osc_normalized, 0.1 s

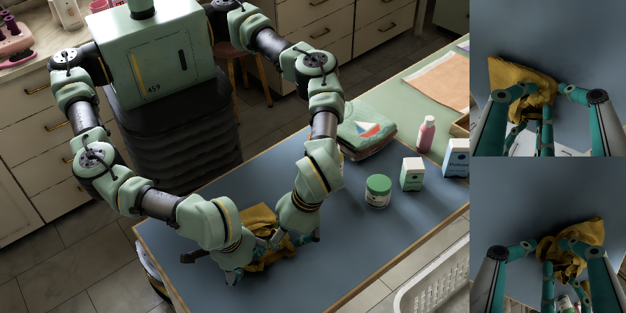R 597 -44 866, -23 21 -95, -69 65 31, 39, tips 0 -28 147, 25 14 146, -24 14 146. L 594 64 862, -23 -22 -95, 62 72 -31, 40, tips 0 28 147, 24 -14 147, -24 -14 147. Base. Camera 1124 -199 1704, -68 23 -70, 43 89 -12

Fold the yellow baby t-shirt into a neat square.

[0.008, -0.001, 0.008, 0.000, 0.000, 0.000, 0.44, 0.000, 0.000, 0.000, 0.000, 0.000, 0.000, 0.000, 0.000, 0.000, 0.004, 0.001, 0.007, 0.004, -0.001, -0.002, 0.44, 0.000, 0.000, 0.000, 0.000, 0.000, 0.000, 0.000, 0.000, 0.000, 0.000, 0.000, 0.000]
